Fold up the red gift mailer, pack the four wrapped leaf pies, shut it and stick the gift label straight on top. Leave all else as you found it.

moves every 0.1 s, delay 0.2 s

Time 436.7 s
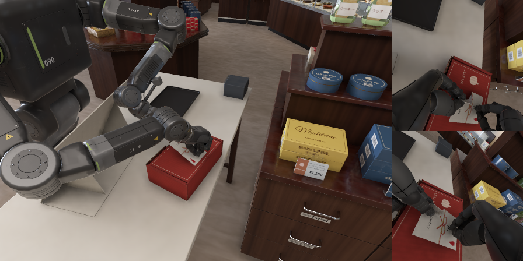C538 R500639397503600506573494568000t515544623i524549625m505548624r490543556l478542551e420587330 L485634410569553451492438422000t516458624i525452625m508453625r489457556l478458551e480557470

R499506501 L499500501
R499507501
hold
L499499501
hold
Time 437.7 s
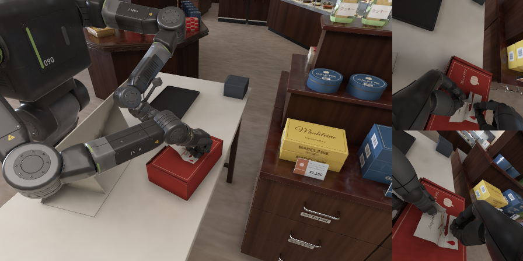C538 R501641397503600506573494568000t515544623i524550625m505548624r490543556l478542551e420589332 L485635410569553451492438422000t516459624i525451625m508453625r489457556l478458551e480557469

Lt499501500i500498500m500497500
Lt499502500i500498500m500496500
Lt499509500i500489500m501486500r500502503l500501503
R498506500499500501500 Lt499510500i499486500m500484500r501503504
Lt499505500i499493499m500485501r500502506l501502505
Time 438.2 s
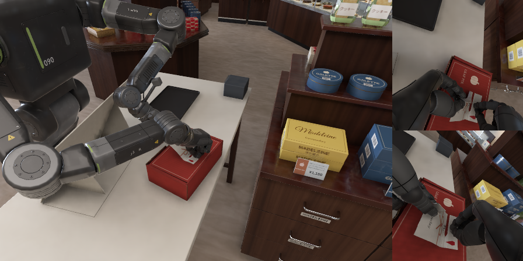C538 R501641397503600506573493568000t515544623i524550625m505548624r490543556l478542551e420589332 L485634410569553450492438422000t516462624i526447626m507450624r489457556l478458551e480557469

Lt499500500i498498499m499490502r500500504l501501503
Lt500497500i498502499m498493502r500500502l500500503
R498506499 L499499501t500498500i498502500m498497502r500500502l500500502
L498499502500500501500i499502500m500505500r500500502
L496498503501500503500m501507500r500500502l501500501
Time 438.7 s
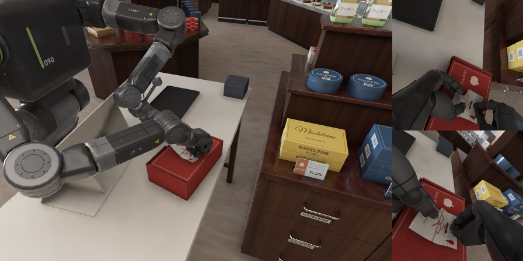C538 R501641398503600506573494568000t515545623i524550625m505548624r490543556l478542551e420589332 L485634411569553451492438422017t515467624i523437625m506433625r490460563l478460557e480557470

L494497503502500504500t500494499i500503499m501502499l501501501
L492497503503500504500t501486496i500507498m500504497r500500499l501500499
L491496504503500504500t502480492i499510496m499508495r500500497l501500497
L490495507503500505500t502485494i499509497
L489494509504500506500r500500497l500500498
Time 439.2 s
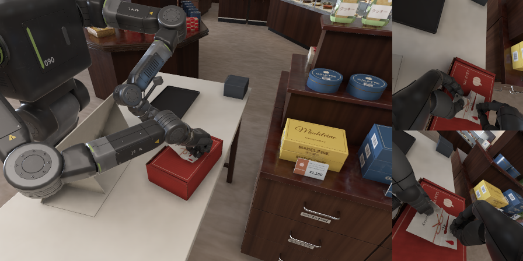C538 R501641398503600506573494568000t515545623i524549625m505548624r490543556l478542551e420589332 L483634411566558452495440420003t516457622i523440625m506439624r490460564l479461558e480556470

L489493509504500507500t501495499m500502500r500500497l500500498
L493489512501500507500t500497499l500499498
L500483519495500506500t500499500i499504499m501501500r500499497l500499498
Ri497491496 L505479526491500506500t500502501i499502500m501500501l500499498
L508477528490500506500t500506503i500499501m500497502r500499498l500499498
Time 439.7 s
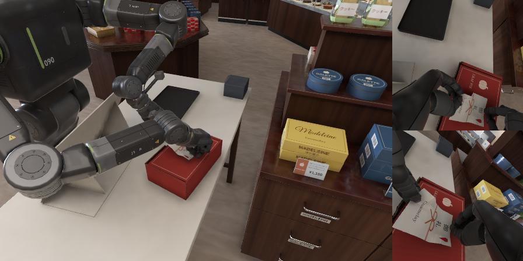C538 R501641397503600506573494568000t515545623i524549625m505548624r490543556l478542551e420589332 L480631416559567454502443418000t516452620i523443624m506442623r490460560l479460554e481553474

L513480531489500507500i500498500r500499500l500499500
L520482538487500508500i500501500m500499500r500499501l500500501
L524482543486500509500t499509502i501497501m500500501r500501507l501502506e472487585
Re501498499 L526482544485500509500l501502506e463488579
L521486533488500507500
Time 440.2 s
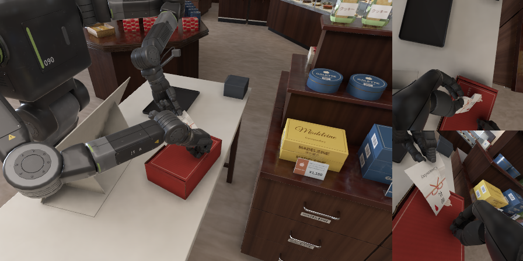C538 R501641398503600506573494568000t515545623i523549625m505548624r490543556l478542551e420589332 L487621433550563441511428432003t515459623i523442625m506440624r490458559l478459553e479546507

L511492516494500503500m501500500r500500502
Lr500500502l500500501
L500499498
hold
hold
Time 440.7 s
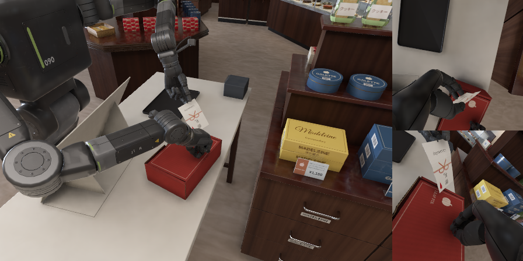C538 R501641398503600506573494568000t515545623i523549625m505548624r490543556l478542551e420588331 L494616444545558432517420442012t515466625i524439626m507440625r490460566l479461559e468543531

Lm499499500
L500500499
L500500499
hold
hold
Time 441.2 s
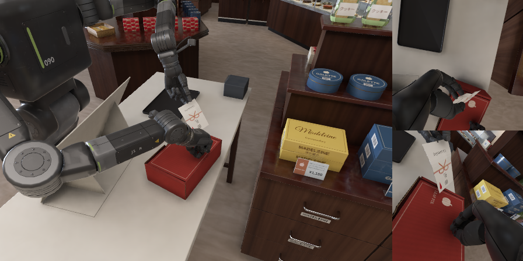C538 R501641398503600506573494568000t515545623i523549625m505548624r490543556l478542551e420588331 L494616443545559433517420442012t515466625i524439626m506439625r490460566l479461559e468543531

R496493495 L498497491499497501500
R493482490 L497494481498494502500m500501500
R489477480 L496494476497493503500
R482482472 L495495476497492502500
R479484467 L495496477498492502500
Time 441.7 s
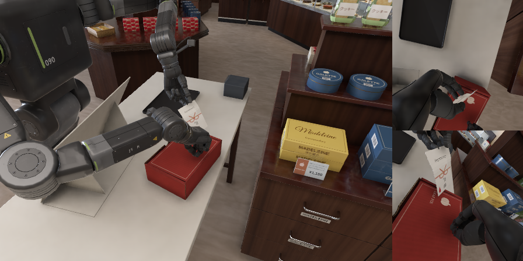C538 R499637395503600505573495568000t515545623i523550625m505548624r490543556l478542551e419587329 L494615439548558434522420445012t515466625i524439626m506439626r490460566l479461559e470543527

R482485469 L495497477498493502500e512499475
R489490480 L496499477497493503500e511498475
L496500477497493503500e510501477
L496501477497493502500m501500499
L496503478497493502500
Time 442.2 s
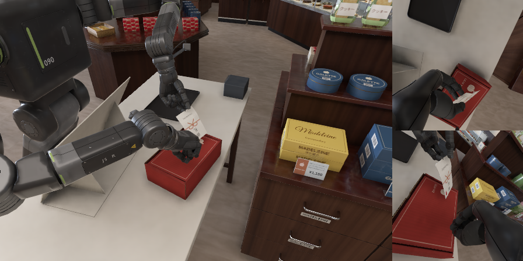C538 R491630381503600505573494568000t515545623i523550625m505548624r490543556l478542551e409582317 L492614426554558439533419452012t515466625i524439626m506440625r490460566l479461559e476542515

L496503478497493502500
L495505477497493502500
L494506478497493502500
L495506480497493502500
L497503488m500499501
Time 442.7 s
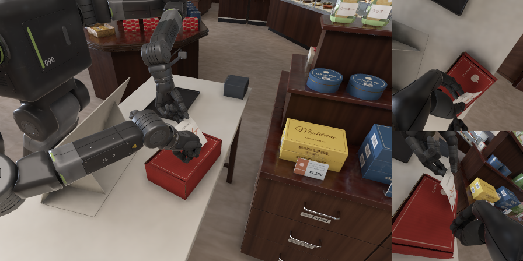C538 R491631382502600505573495568000t515545623i523550625m505548624r490543556l478542551e409582317 L490616414559557443542418461012t515466625i524439626m507440625r490460566l479461559e480546503

L498501496499499501500
Lm499500501
L500499502500500500500m499500500
R499499500
hold
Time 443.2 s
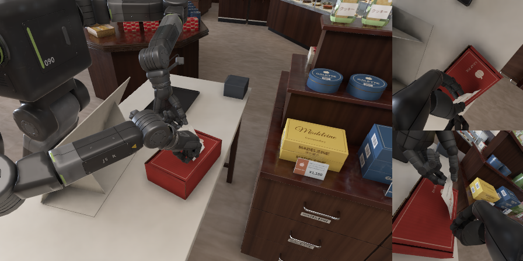C538 R491631381502600505573495568000t515545623i523550625m505548624r490543556l478542551e409582317 L489618410561557445546418465012t515466625i524439626m506439626r490460566l479461559e481548497

L499499500
hold
hold
Lm500501500
L499502500
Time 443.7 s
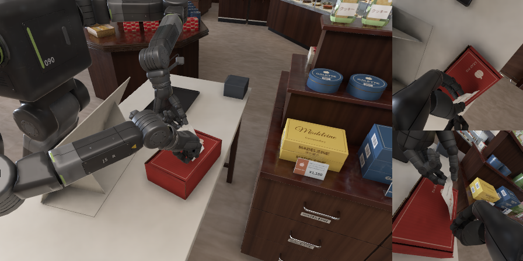C538 R491631381502600505573495568000t515545623i523550625m505548624r490543556l478542551e409582317 L489618410561557445546418465012t515466625i524439626m506439625r490460566l479461559e481548497

L500507500
L499512501e500505496
L494514504e500504499
R501500505 L489515506500500501500m501500500e500506502
R505502513 L487515508501500502500e499510502
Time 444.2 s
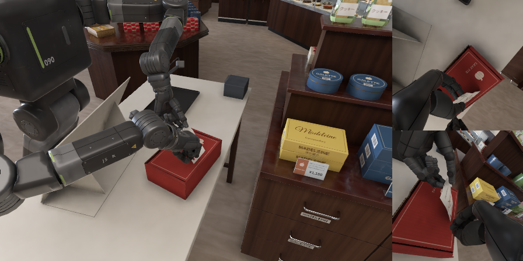C538 R491631381502600505573495568000t515545623i523550625m505548624r490543556l478542551e409582317 L489622410561557445546418465012t515466625i524439626m506440625r490460566l479461559e481550496

R508502519 L488515507
R510502521 L490515506501500501500m500499500
R509506521 L492517505501500502500
R507507520 L496511503
R506508519 L497508502501500501500
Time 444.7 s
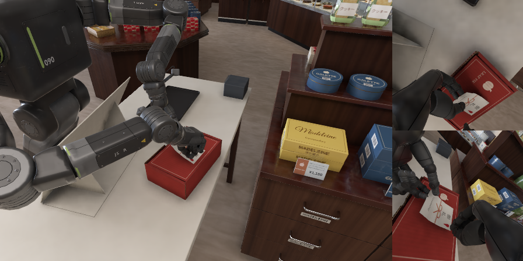C538 R495633389502600505573495568000t515545623i523550625m505548624r490543556l478542551e414584322 L484630413560560446548420464012t515466625i524439626m507440625r490460566l479461559e481554497

R507509518 L497506501501500501500
R506507514 L497505500m499500500
R502503508
L499500500
hold
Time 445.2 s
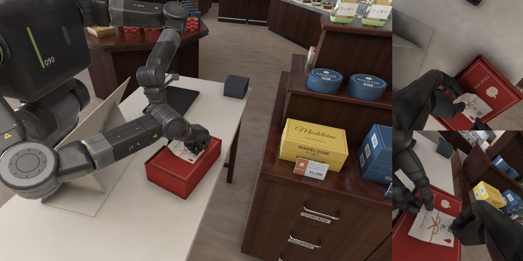C538 R499637398502600505573495568000t515545623i523550625m505548624r490543556l478542551e420587330 L483635414558561447549421463012t515466625i524439626m506439625r490460566l479461559e481557496

R499499499 Lm500501500
hold
hold
R499499499 L499498500
hold
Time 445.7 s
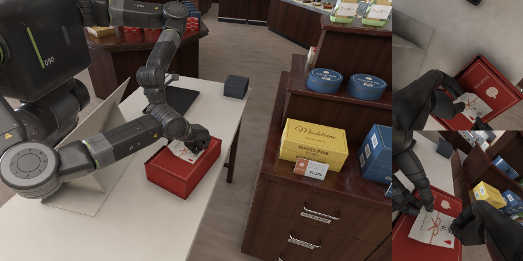C538 R499637398502600505573495568000t515545623i523550625m505548624r490543556l478542551e420587330 L483635414558561447549421463012t515466625i524439626m506440625r490460566l479461559e481558497

Lm501500500
hold
hold
R503504510
R506509519 Lm500499500
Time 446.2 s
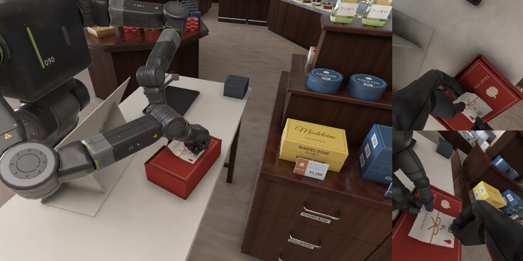C538 R499637397502600505573495568000t515545623i523550625m505548624r490543556l478542551e420587330 L483635414558561447549421463012t515466625i524439626m507440625r490460566l479461559e481558496

R504511516
R501509506
R499508500 Lm499500500
R499509499
R499509499
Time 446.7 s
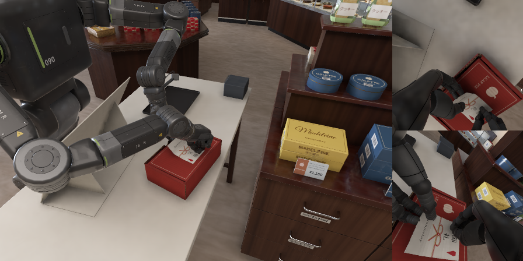C538 R501641403503600505573495568000t515545623i523549625m505548624r490543556l478542551e422589335 L483635414558561447549421463012t515466625i524439626m507439625r490460566l479461559e481558496

R498507498t502512495i498491497m501494497
R497501495t501506498i499494498m501497499r500500501l501499501
R494494491t501503499i499498499m501499500r500499502l501499502
R488493481501500503500t500503499r500499503l501499503
R485494475503500504500m500499499r500499503l500499503e487494479
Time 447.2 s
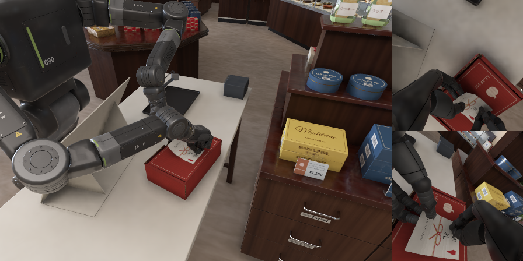C538 R501641402503600505573494568000t515544623i524548625m506548624r490542557l479541551e422589335 L483635414558561447549421463012t515466625i524439626m506439625r490460566l479461559e481558496

R488501481502500503500t501508498i499497499m500498499e491496486 Lm501500500
R495506494t501509497i499497498m499497498
R499508501
R500508502t501508497
R499509501t501511496i499496498m500497498l501500499
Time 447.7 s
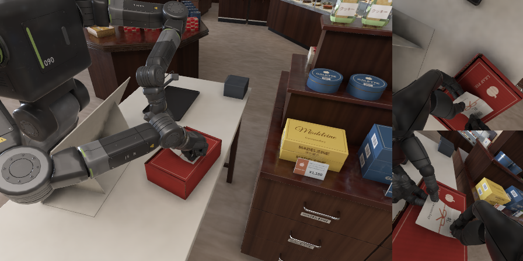C538 R496641394499600508573495568000t515543624i523549625m506548624r490541560l478540555e417588328 L482635414559561447549421463012t515466625i524439626m507439625r490460566l479461559e481558497

R499507501t502513495i498495498m500496498r500501499
R497500503500500501500t502514495m500495498r500501498l500501499 Lm500501499
R494493507t502515494i498494497m500495497l500501499
R489491514503500504500t502516493i498493497m500494497r500501498l500501499
R485494518505500507500t502515494i498494497
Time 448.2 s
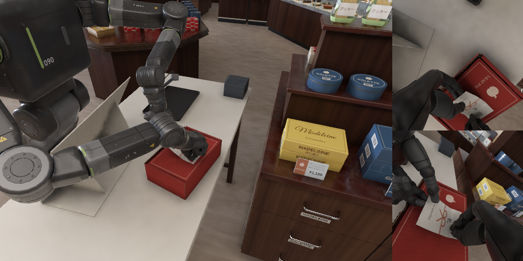C538 R496641395498600508573496568000t515543624i523548625m506548624r490542559l479541554e417588328 L483635414558561447549421463012t515466625i524439626m507440625r490460566l479461559e481558496

R487502514t502514494m499495497l500500499 Lm499500501
R494508506501500502500
R499511501t502516494i498493497m499494497
R500511500t503519492i498492496m500493496r499500499
R499511500i498492496l500501499 Lm500501499
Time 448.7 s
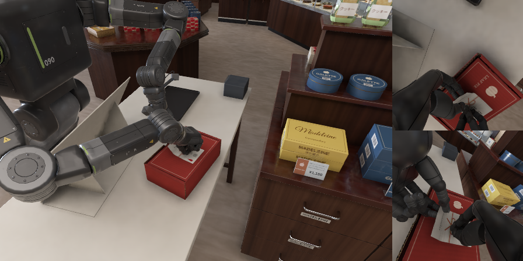C538 R491641401491599513573498568000t515543623i523548625m506547624r490543557l478541552e418589330 L483635414559561447549421463013t515466625i524439626m506438627r490460566l479461559e481558497

Rt502516494i498493497m499495498
Rt501512496i498496498m499498499
Rr500500501l501499501
Rt501514494i498495497m500497498
hold
